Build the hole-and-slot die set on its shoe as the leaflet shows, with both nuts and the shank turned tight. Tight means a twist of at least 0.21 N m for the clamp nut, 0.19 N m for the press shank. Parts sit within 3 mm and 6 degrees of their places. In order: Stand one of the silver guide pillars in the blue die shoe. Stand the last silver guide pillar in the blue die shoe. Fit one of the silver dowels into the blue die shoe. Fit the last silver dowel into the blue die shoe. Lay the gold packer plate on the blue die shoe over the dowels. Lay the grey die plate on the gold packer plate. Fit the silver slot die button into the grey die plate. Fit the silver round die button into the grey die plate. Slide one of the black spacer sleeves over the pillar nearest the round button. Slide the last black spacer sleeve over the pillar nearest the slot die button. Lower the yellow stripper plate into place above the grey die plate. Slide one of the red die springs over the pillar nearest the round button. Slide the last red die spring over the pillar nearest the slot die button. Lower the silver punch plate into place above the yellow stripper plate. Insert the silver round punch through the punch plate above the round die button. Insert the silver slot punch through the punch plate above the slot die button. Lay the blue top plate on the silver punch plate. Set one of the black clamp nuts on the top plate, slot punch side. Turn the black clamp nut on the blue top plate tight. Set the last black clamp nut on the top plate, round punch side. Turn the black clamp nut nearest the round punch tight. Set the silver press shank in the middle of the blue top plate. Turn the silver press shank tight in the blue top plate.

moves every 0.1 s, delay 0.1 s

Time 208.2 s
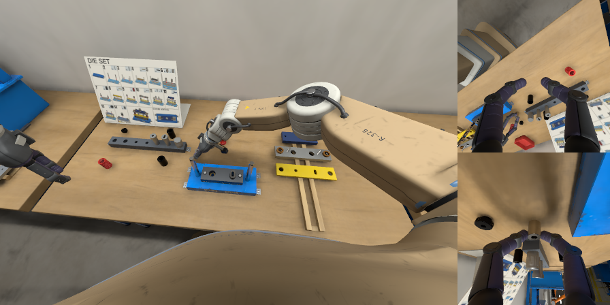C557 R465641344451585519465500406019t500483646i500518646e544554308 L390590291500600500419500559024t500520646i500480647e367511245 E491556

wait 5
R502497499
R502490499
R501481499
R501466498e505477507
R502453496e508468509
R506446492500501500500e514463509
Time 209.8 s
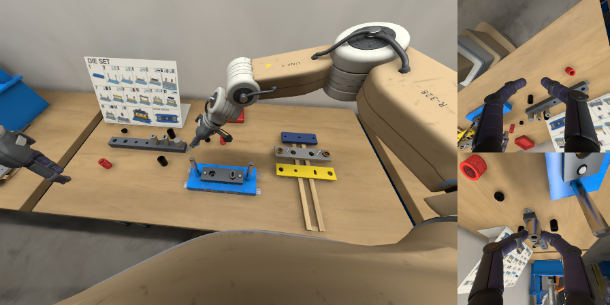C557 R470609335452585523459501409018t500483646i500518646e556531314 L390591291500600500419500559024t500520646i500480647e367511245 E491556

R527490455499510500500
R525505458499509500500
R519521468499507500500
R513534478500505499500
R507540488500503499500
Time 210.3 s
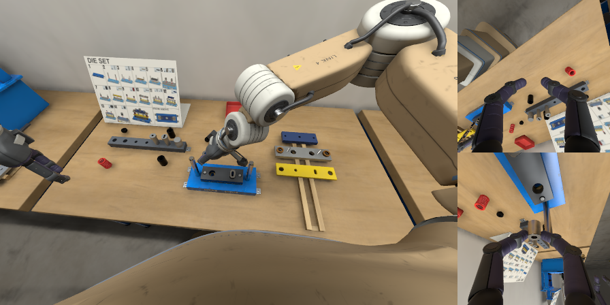C556 R482607316455584530444500417018t500483646i500518646e560527315 L390590291500600500419500559024t500520646i500480647e367511245 E491556

R504537494
R503529497
R502518498
R501508498
hold
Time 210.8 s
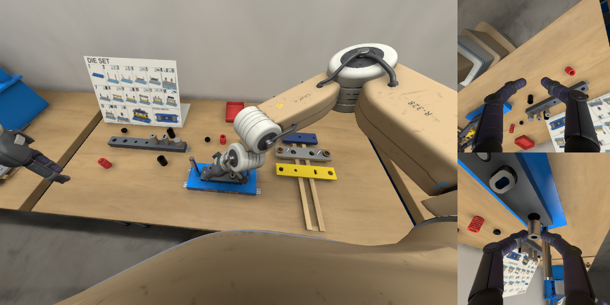C556 R484624312457585531442500418018t500483646i500518646e558541315 L390590291500600500419500559024t500520646i500480647e367511245 E491556

hold
hold
hold
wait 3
R501501500500500502500
R501505501501500503500
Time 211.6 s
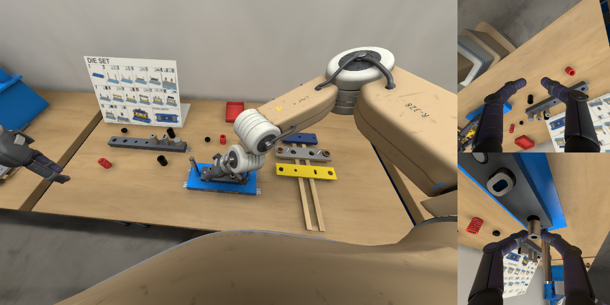C556 R484624312457585531442500418018t500483646i500518646e558541315 L390590291500600500419500559024t500520646i500480647e367511245 E491556

R502506501e504504500
R502505501e501503499
R501504499
R501504498
R501503499
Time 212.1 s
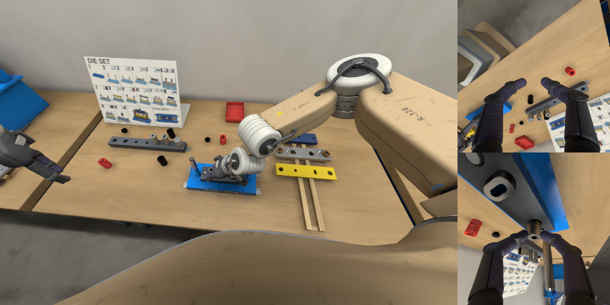C556 R484628313455583532442500418018t500483645i500518646e560544315 L390590291500600500419500559024t500520646i500480647e367511245 E491556

hold
hold
R501498499
R501494499
R501492499
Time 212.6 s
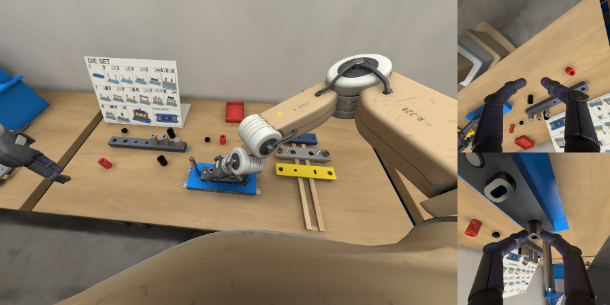C556 R484628313455583532442500418018t500483645i500518646e560544315 L390590291500600500419500559024t500520646i500480647e367511245 E491556

R501491498
hold
hold
hold
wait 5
R501501500
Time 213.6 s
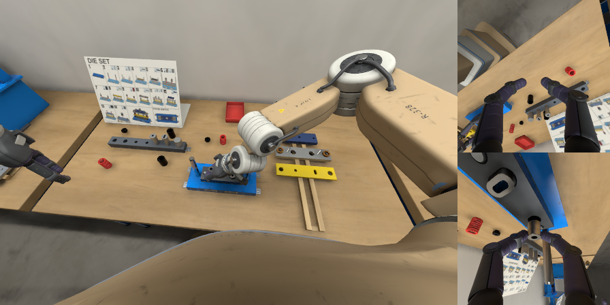C556 R484625313455583531442500418018t500483645i500518646e560542315 L390590291500600500419500559024t500520646i500480647e367511245 E491556

R501503500499500500500
R501505500
R501505499499500500500
R501504499
R501503499
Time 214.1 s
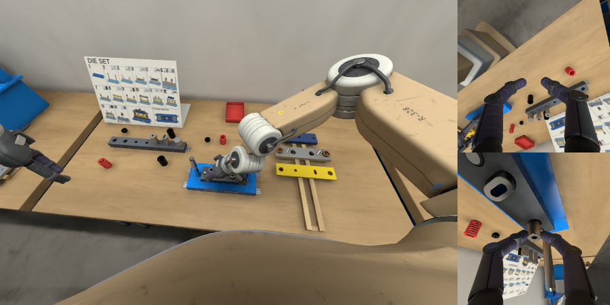C556 R484628313455584530442498418018t500483645i500518646e561544315 L390590291500600500419500559024t500520646i500480647e367511245 E491556

R501503499
hold
hold
hold
R500498500
R501494500
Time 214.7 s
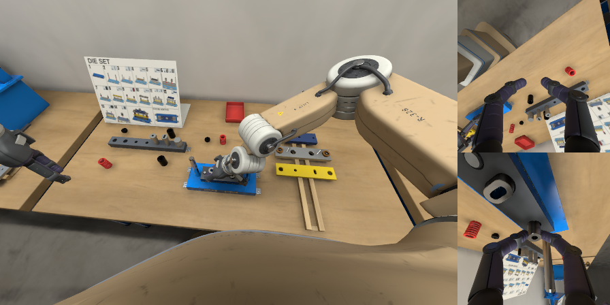C556 R484628313455584530442498418018t500484645i500518646e561545315 L390590291500600500419500559024t500520646i500480647e367511245 E491556

R501493499
R502492498
hold
hold
hold
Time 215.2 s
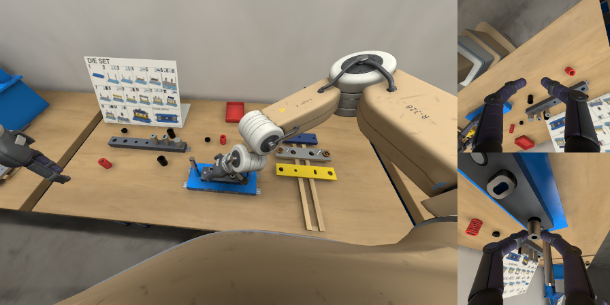C556 R484626313455584530442498418018t500483645i500518646e561543315 L390590291500600500419500559024t500520646i500480647e367511245 E491556

hold
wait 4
R501500499498500500500
R501502499496500499500
R501504499
R501504499
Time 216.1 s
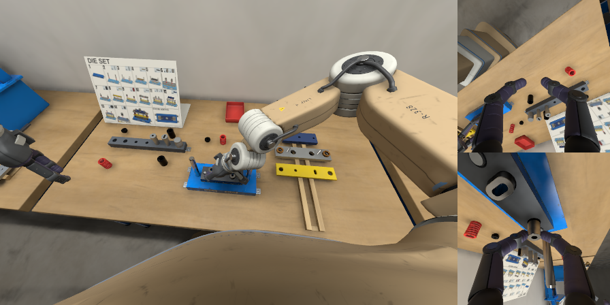C556 R484627313456585527442496418018t500483645i500518646e561543315 L390590291500600500419500559024t500520646i500480647e367511245 E491556

R501504499
R501503499
hold
hold
hold
R502501499
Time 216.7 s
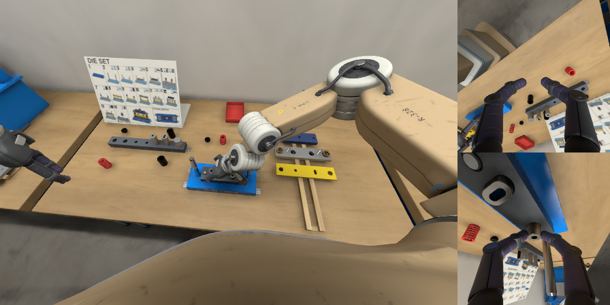C556 R484629313456585527442496418018t500483645i500518646e561545315 L390590291500600500419500559024t500520646i500480647e367511245 E491556

R502504499
R501505499
R501503499
R501501499
R501501499499500500500
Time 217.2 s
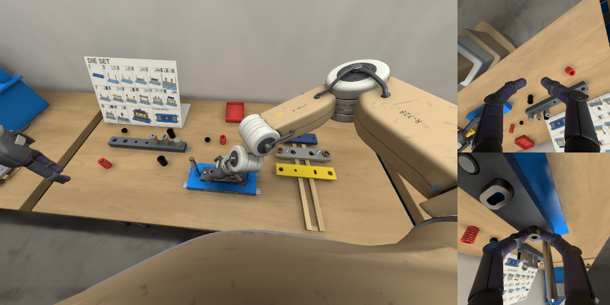C556 R484631313456585527442496418018t500483645i500518646e561546315 L390590291500600500419500559024t500520646i500480647e367511245 E491556

hold
hold
Rt500510497i500483494
Rt500503499i500494498
Rt500499500i500501500
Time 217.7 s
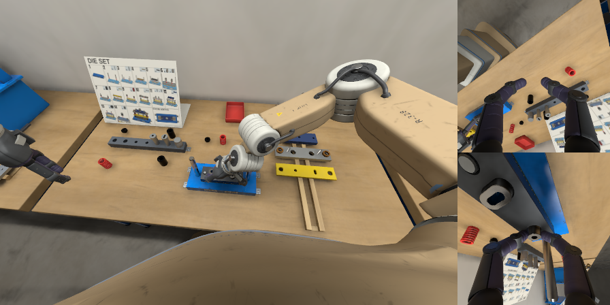C556 R484631313456585527442496418019t500483645i500518647e561546315 L390590291500600500419500559024t500520646i500480647e367511245 E491556

Rt500497500i500503500
Rt500494500i500504499
Rt500490501i500506500
Rt500489502i500505500
Rt500489502
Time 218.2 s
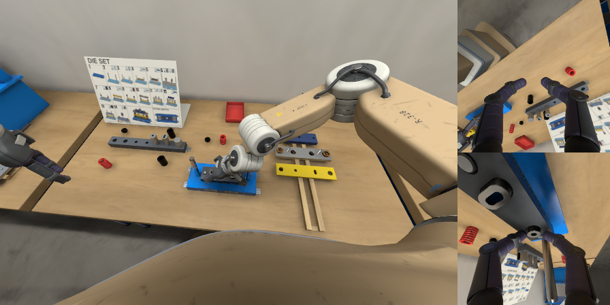C556 R484631313456585527442496418029t500479644i500524647e561546315 L390590291500600500419500559024t500520646i500480647e367511245 E491556

Rt500490502i500501500
Rt500491502
Rt500492502
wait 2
R503493500e499492501 L505501507502498500500t500512500i500489500e503497505
R503483500 L510505517504497499500e506495511
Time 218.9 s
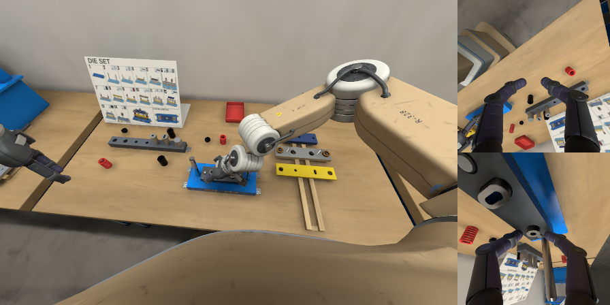C556 R484630313456586527442496418038t500472646i500526647e561546315 L390590292500600500419500558025t500521646i500479647e367511245 E491556

R502467499t500501501 L517509530506494498500e509497519
R503455499t500505500 L522513540508492497500
R508449500500500499500t500505499 L525516545510491496500
R516448501499500497500 L526516547511490496500
R528454502498500496500t500502499 L526516547511490496500
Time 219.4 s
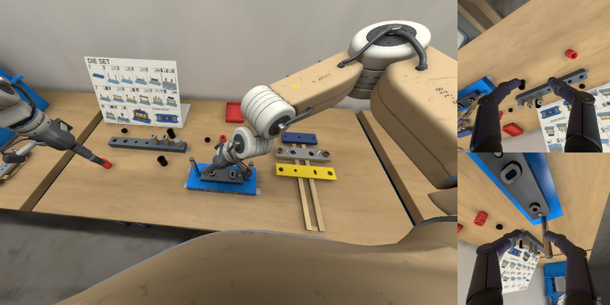C557 R487611313456586527442496418038t500472646i500526647e562533315 L400598310503599512412497548047t500532646i500469647e372511255 E491556

R539461503497500495500 L526516549511490496500
R547473504496500494500e541474493 L526516548511490496500
R553482504495500492500e544480491 L527516550512490496500
R555489504495500492500e545488489 L526516549512490496500
R555492504495500492500e544492487 L525516548511490496500
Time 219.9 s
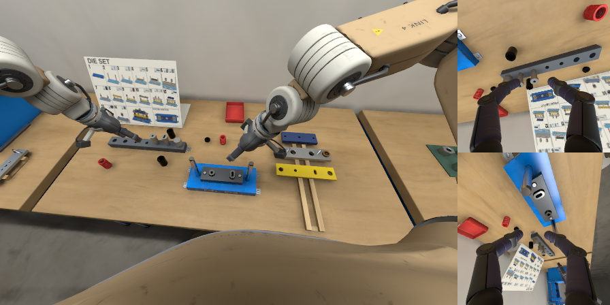C557 R508597315465591521442497419036t500473646i500526647e580517312 L412607336506595530405496531047t500532646i500469647e381518271 E491556

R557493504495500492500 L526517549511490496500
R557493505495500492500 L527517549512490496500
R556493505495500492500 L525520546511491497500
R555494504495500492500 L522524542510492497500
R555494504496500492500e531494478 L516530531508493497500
